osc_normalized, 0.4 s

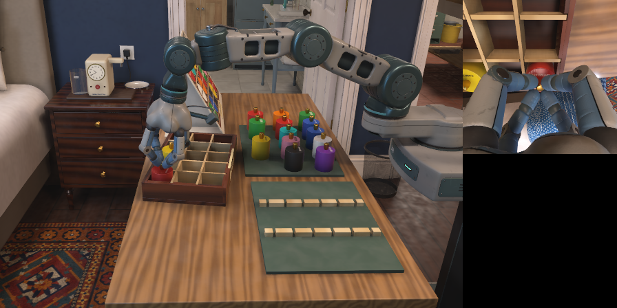R 793 114 93, 18 -2 -98, 78 61 13, 12, tips 0 -17 154, 16 0 152, 0 14 153, -13 0 152. Base. Camera 684 1111 585, -5 -90 -43, -100 4 2

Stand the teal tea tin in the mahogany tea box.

[-0.143, -0.086, 0.145, 0.000, 0.000, -0.068, 0.62, 0.000, -0.072, 0.032, 0.098, 0.000, 0.048, 0.000, 0.107, 0.052, -0.114, 0.000, 0.048, 0.000, 0.000, 0.000]
